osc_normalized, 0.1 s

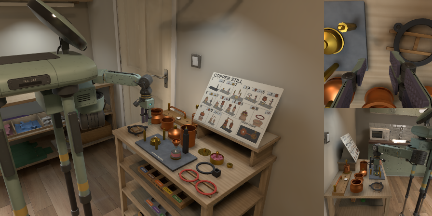R 586 71 106, 0 -1 -100, 0 100 -1, 39. Base. Camera -121 -1011 715, 56 74 -38, 80 -61 0

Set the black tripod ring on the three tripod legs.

[0.003, 0.048, -0.020, 0.001, 0.009, 0.151, 0.35, 0.000, 0.000, 0.000]
